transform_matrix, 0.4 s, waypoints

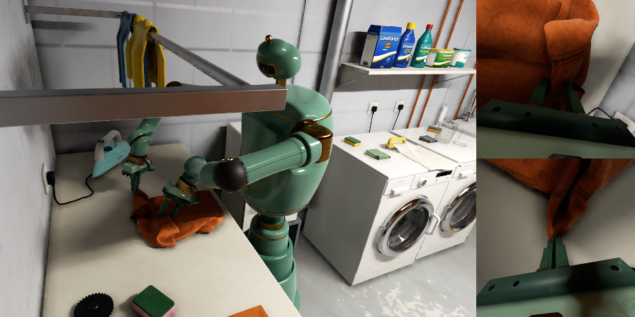R 552 -193 925, 13 0 -99, 75 65 10, 3. L 479 28 929, 54 0 -84, 84 -4 54, 33. Base. Camera 686 967 1638, -41 -80 -44, -91 41 9
right matrix: -0.646 0.752 0.130 0.552 0.758 0.652 0.000 -0.193 -0.085 0.098 -0.991 0.925; gripper: 0.003
left matrix: 0.036 0.838 0.544 0.479 0.999 -0.044 0.000 0.028 0.024 0.544 -0.839 0.929; gripper: 0.033
base: 0.000 0.000 0.000

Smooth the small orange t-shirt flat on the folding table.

right matrix: -0.646 0.752 0.130 0.552 0.758 0.652 -0.001 -0.193 -0.085 0.098 -0.992 0.925; gripper: 0.001
left matrix: 0.037 0.838 0.544 0.485 0.999 -0.044 0.000 0.028 0.024 0.543 -0.839 0.927; gripper: 0.014
